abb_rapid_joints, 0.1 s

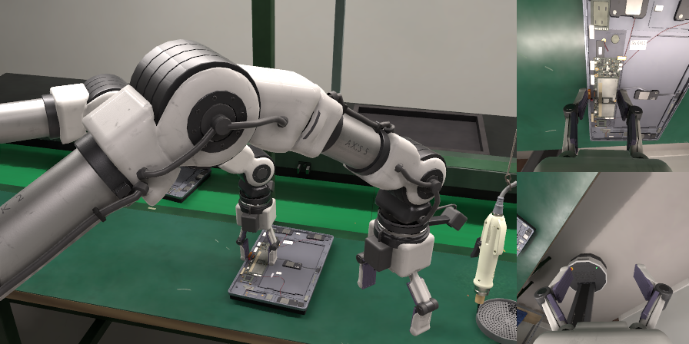R joints 124 0 68 0 -56 0, 680 -248 999, 0 0 -100, 0 -100 0, 96. L joints 95 -5 44 2 -49 45, 715 186 789, 2 -3 -100, 66 -75 3, 49. Torso joints 674. Camera 213 -701 1574, 43 76 -49, 86 -50 -2
T_ROB_R: MoveAbsJ [124.0,0.0,68.2,-0.1,-55.6,0.1], vmax, fine, tool0;
T_ROB_R: g_MoveTo 96.0;
T_ROB_L: MoveAbsJ [94.6,-5.2,43.8,2.4,-49.1,44.7], vmax, fine, tool0;
T_ROB_L: g_MoveTo 49.3;
Set_torso [674.4];

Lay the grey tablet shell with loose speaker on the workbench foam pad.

T_ROB_L: MoveAbsJ [94.5,-5.1,43.8,2.4,-49.2,44.7], vmax, fine, tool0;
T_ROB_L: g_MoveTo 64.5;
